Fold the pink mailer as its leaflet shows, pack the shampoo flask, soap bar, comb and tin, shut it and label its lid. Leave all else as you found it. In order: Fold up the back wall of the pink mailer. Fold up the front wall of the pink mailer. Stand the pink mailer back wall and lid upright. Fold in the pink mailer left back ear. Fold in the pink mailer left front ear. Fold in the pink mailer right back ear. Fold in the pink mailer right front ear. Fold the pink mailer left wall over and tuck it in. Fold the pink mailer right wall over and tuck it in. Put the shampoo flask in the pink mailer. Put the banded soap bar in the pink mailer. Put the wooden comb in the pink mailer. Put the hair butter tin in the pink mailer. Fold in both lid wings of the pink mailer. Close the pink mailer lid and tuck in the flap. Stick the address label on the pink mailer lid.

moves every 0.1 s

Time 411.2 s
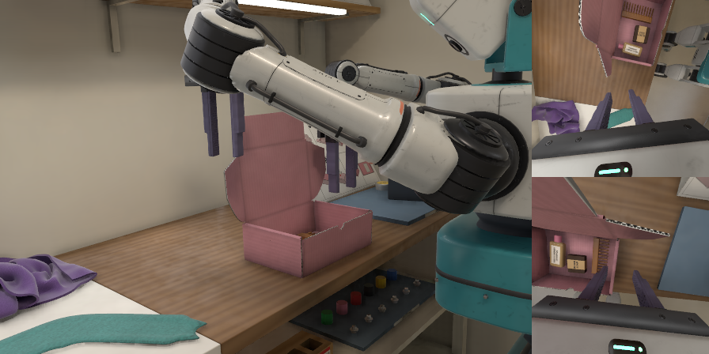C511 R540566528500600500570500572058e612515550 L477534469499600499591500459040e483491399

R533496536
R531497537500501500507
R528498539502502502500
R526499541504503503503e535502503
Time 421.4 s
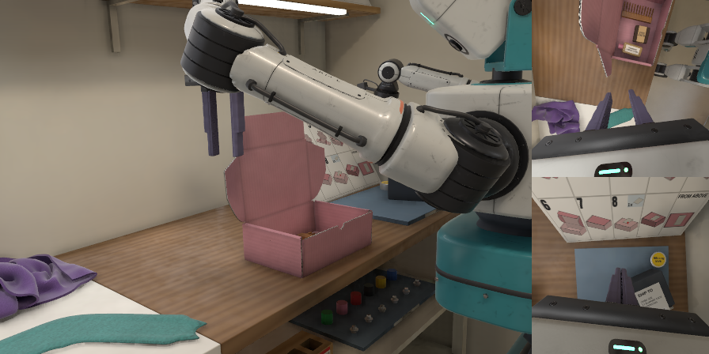C511 R575563603486597522582499557001e646520553 L477533469499600499591500459040e483491399

R508502512499500500535
R513504521498501500500
R517505527498501499527
R519507530498501499500
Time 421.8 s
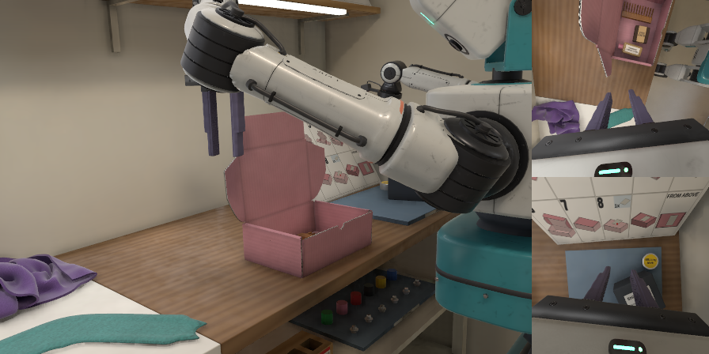C511 R580564611487597519583500556057e644520553 L477533469499600499591500459040e483491399

R520507531499501499513
R519510529500501499500
R517513526500501499500
R516516523
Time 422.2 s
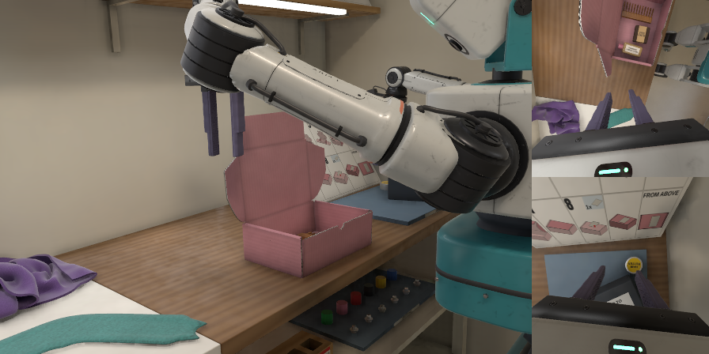C511 R589569624488598517583500555070e639521553 L477533469499600499591501459040e483491399

R514518519
R511517514
R508513511
R504508506
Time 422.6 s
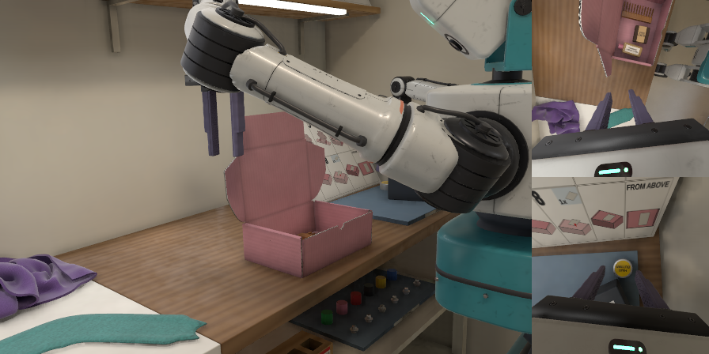C511 R593575630489598517583500555070e636523554 L477533469499600499591500459040e483491399

hold
hold
R501499500
R501500501500500500503
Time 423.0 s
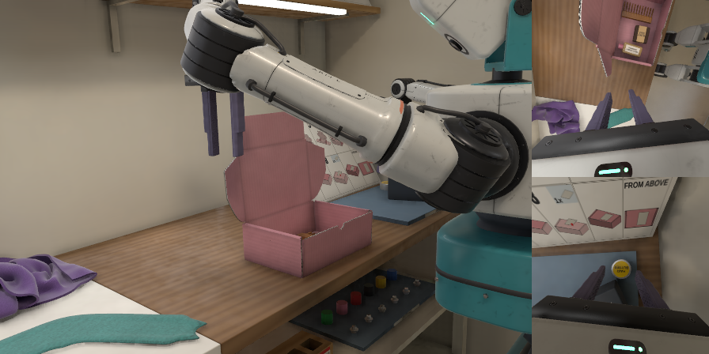C511 R594576631489598518584500555070e636523554 L477533469499600499591500459040e483491399

R500503501e499497500
R499507500500500500497
R500511501
R500516502500500500493
